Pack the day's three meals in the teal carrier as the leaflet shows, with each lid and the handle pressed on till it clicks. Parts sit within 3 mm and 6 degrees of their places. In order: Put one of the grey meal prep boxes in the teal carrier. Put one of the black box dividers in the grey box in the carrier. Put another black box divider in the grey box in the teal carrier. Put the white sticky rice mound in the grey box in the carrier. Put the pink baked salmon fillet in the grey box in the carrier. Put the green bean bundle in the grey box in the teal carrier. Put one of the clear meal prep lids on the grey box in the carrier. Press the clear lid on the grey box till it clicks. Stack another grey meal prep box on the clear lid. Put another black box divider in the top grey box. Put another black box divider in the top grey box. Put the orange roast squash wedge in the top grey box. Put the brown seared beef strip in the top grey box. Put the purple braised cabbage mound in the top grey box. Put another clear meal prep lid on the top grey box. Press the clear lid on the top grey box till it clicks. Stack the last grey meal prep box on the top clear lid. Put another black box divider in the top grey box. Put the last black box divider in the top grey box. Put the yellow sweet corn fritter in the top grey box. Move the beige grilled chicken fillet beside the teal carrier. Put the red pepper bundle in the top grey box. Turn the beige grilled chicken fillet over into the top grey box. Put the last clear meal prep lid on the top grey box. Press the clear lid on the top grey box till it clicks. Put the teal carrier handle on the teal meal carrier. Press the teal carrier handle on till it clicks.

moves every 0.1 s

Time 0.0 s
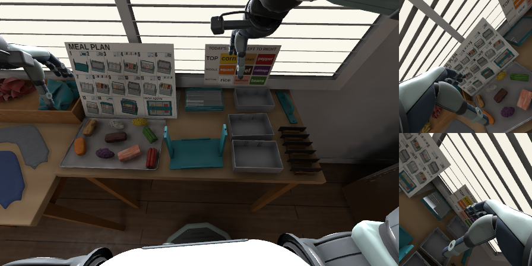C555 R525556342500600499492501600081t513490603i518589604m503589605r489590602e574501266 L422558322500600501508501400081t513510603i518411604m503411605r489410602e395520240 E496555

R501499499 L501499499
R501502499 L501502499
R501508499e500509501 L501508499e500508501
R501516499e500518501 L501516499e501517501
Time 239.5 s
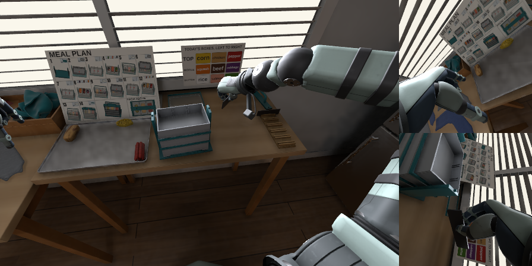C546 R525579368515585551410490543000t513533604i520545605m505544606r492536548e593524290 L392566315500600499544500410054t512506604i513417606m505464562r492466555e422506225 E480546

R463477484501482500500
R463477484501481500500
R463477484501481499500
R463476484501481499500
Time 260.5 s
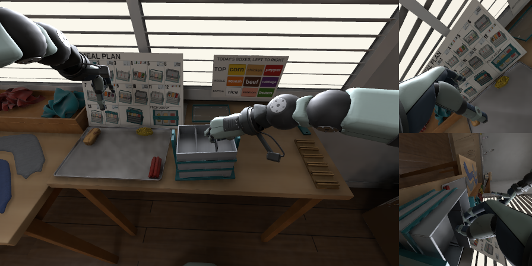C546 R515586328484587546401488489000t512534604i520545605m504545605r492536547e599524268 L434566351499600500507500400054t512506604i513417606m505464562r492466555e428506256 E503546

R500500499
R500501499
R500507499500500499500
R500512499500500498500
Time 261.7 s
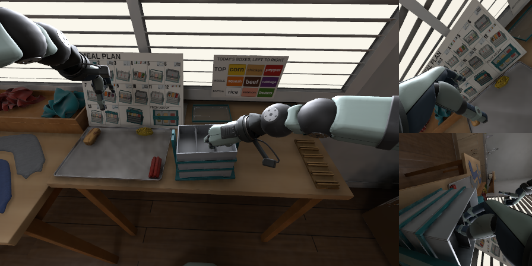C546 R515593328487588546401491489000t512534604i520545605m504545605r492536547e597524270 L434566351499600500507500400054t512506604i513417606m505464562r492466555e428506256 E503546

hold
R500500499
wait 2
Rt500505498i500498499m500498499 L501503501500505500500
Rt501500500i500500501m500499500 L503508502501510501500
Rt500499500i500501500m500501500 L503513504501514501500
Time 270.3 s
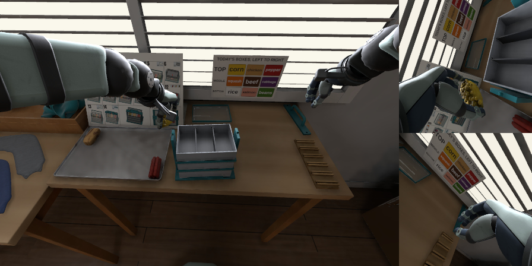C546 R583566346500600500513500599012t512527604i520552605m505552605r492534556e600518257 L479577342484598507462500408045t513499605i513421606m505463552r492464547e447502257 E503546

L519479484500481500500e524495487
L519480485500481500500e519498493
L518486485500482500500e518500498
L517494485500483500500e519502502
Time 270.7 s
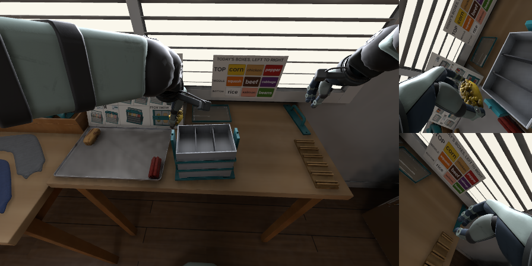C546 R583567346500600500513500599012t512527604i520552605m505552605r492534556e600518257 L488569336483599502489500401045t513499605i513421606m505463552r492464547e455501253 E503546

L514513487500485500500e515505513
L510530490500489500500e509509524
L505534495500494500500e503510526
L501527498e502509520
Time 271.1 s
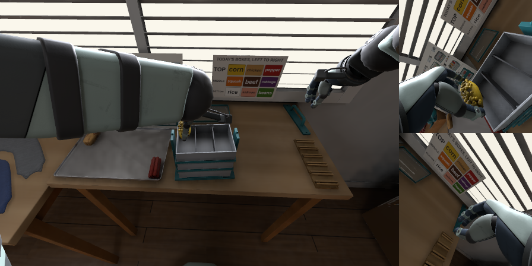C546 R583567347500600500513500599012t512527604i520552605m505552605r492534556e600518257 L492579332483599499506500400045t513499605i513421606m505463552r492464547e459504260 E503546

L499515498
hold
hold
hold
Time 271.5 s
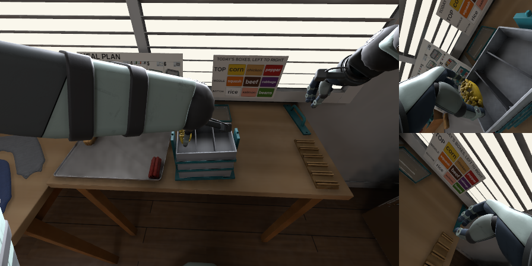C546 R583566346500600500513500599012t512527604i520552605m505552605r492534556e600518257 L493583332483599499506500400045t513499605i513421606m505463552r492464547e459504263 E503546

hold
hold
L498500500
R499499499
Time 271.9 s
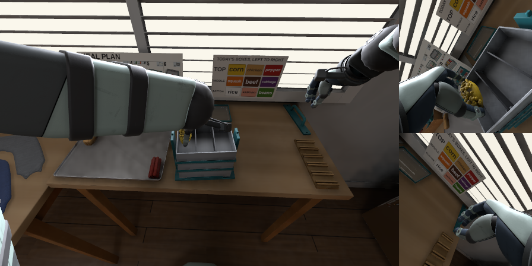C546 R583567346500600500513500599012t512527604i520552605m505552605r492534556e600518257 L493583332483599499506500400045t513499605i513421606m505463552r492464547e459505263 E503546

L498499499
hold
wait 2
L501507497
L502514495
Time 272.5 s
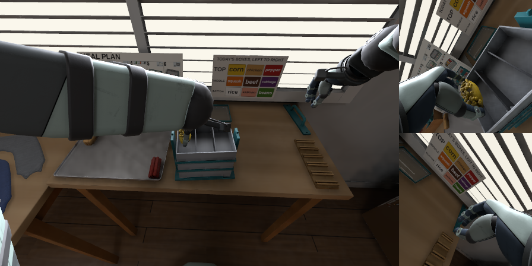C546 R583567347500600500513500599012t512527604i520552605m505552605r492534556e600518257 L493584332483599499506500400045t513499605i513421606m505463552r492464547e459505263 E503546

L502519496
L500520498
L499518499
L499513499
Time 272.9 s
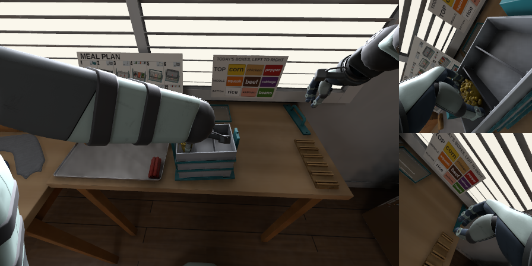C546 R583567347500600500513500599012t512527604i520552605m505552605r492534556e600518257 L493592331483599499506500400045t513499605i513421606m505463552r492464547e461507267 E503546

L499506499
hold
hold
hold
L499499499
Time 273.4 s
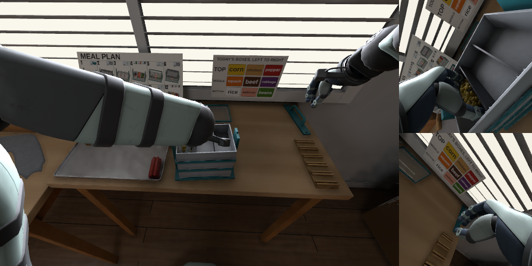C546 R583567347500600500513500599012t512527604i520552605m505552605r492534556e600518257 L493594331483599499506500400045t513499605i512421606m505463552r492464547e462507267 E503546

L500498498500499500500
hold
L499500499
hold
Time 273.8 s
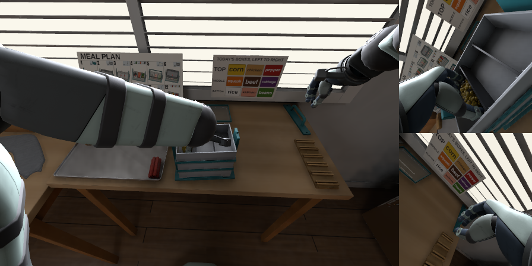C546 R583567347500600500513500599012t512527604i520552605m505552605r492534556e600518257 L493594331483599499507500400045t513499605i512421606m505463552r492464547e462507267 E503546

Lt500490501i500510501
L499499499t500497500i500503500
L499498499t500501500i500499500
hold
L499496499t500501500i500499500
L499489499
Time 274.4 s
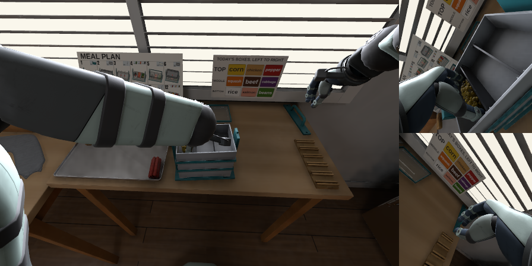C546 R583567347500600500513500599012t512527604i520552605m505552605r492534556e600518257 L493593331483599499507500400048t513501604i512419606m505463552r492464547e462507267 E503546

L499480499t500503500i500497500
L499470499t500505500m500501503r500501503
L496464499t500502500i501500500m500500505r500501504
L482469504500501499500t500504500i500498500m500500506r500501504
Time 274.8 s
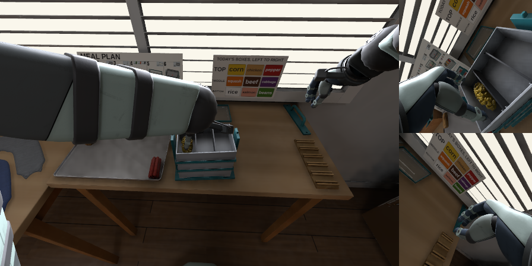C546 R583567347500600500513500599012t512527604i520552605m505552605r492534556e600518257 L493582331483599499506500400052t512505604i512417606m505463555r492465549e460504261 E503546

L466480510t500505499i500495498m500500505r500501505e467498501
L454497514500501498500m500500505r500501505e457504512
L448511516500502498500e455508513
L447517515e458510510
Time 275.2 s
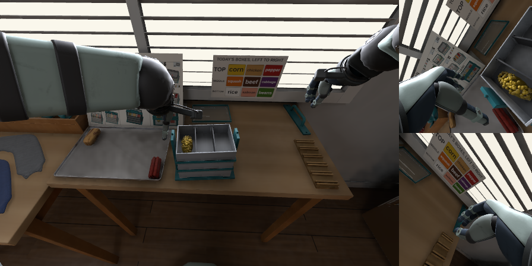C546 R583567347500600500513500599012t512527604i520552605m505552605r492534556e600518257 L476579336485599499504500400059t512510604i513412604m505463561r492466555e443505263 E503546

L448516514500502499500m500500501e460511507
L448516514500502498500
L448516514
L447517515500501498500
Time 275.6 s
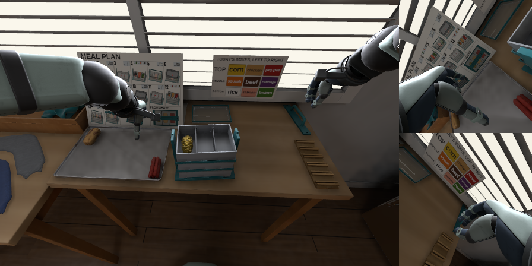C546 R583567347500600500513500599012t512527604i520552605m505552605r492534556e600518257 L454587343487599499502499400060t512510603i513412604m505463562r492466555e426510265 E503546

L447517516500502498500
L447516516501502498500
L448516515501501498500
L448516514500501498500
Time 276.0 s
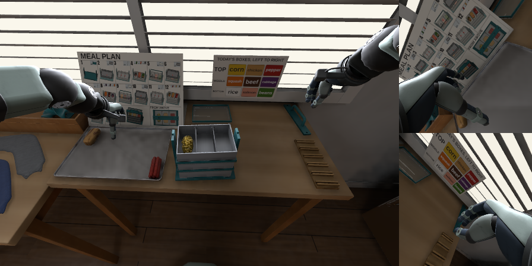C546 R583567347500600500513500599012t512527604i520552605m505552605r492534556e601518257 L431594350491600500499500400060t512510603i513412604m505463562r492466555e412518265 E503546

L448516515500502499500
L448516515501502499500e478524505
L449516515501502498500e480525506
L448516515500501498500
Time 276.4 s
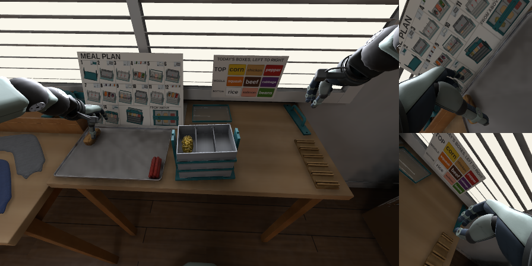C546 R583567347500600500513500599012t512527604i520552605m505552605r492534556e601518257 L409601356493600500496500400060t512510603i513412604m505463562r492466555e402528266 E503546

L451516514500501499500
L465516510500501499500
L481516505
L492509501501500500500
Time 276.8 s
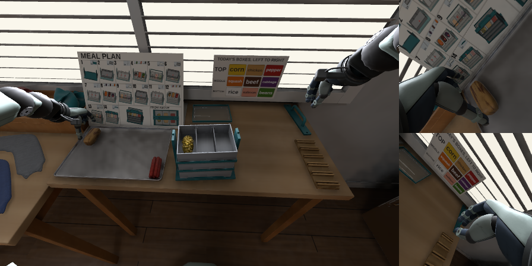C546 R583566346500600500513500599012t512527604i520552605m505552605r492534556e601518257 L393609361495600499495499400060t512510603i513412604m505463562r492466555e399536270 E503546

L498502499
hold
hold
hold
hold
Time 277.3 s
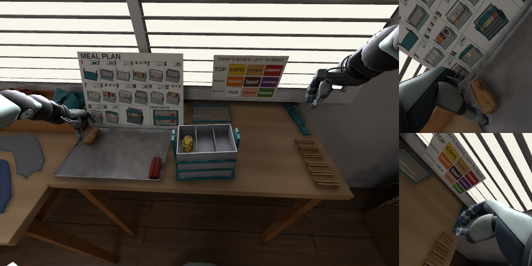C546 R583566346500600500513500599012t512527604i520552605m505552605r492534556e601518257 L392610361495600500495500400060t512510603i513412604m505463562r492466555e399536270 E503546

L502499499
L503499499
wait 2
L501499498
hold
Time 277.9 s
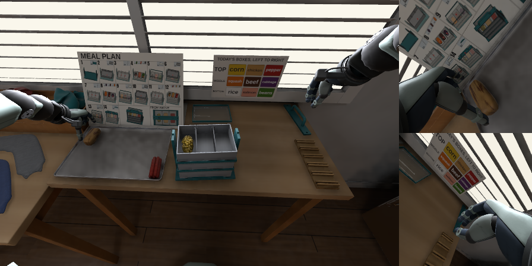C546 R583566346500600500513500599012t512527604i520552605m505552605r492534556e601518257 L393610361495600500495500400060t512510603i513412604m505463562r492466555e399536270 E503546

hold
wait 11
L501506498
L502514497
L501517498
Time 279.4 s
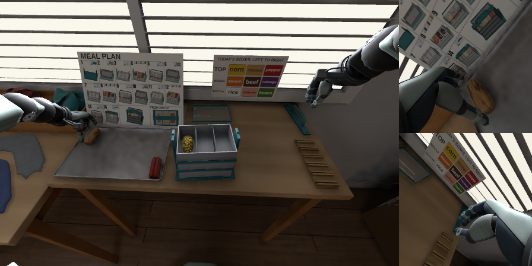C546 R583566346500600500513500599012t512527604i520552605m505552605r492534556e601518257 L393613360495600500495500400060t512510603i513412604m505463562r492466555e398537270 E503546

L501514499t500499500i500508502
L501509499t500496501i500511502
L501504498t500495501
Lt500492501i500501500
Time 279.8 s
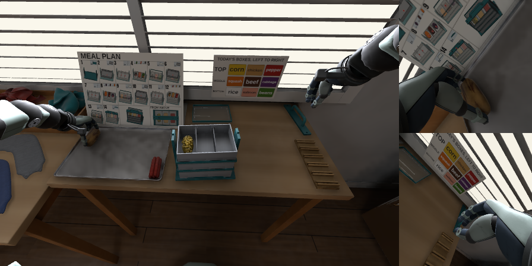C546 R583567346500600500513500599012t512527604i520552605m505552605r492534556e601518257 L394617360495600500495500400054t512508604i512419605m505463562r492466555e398539271 E503546

Lt500493502i500504501
L500500499t501489502i501510501m500500498r500500498
Lt501486503i501517502m500500497
Lr500500497
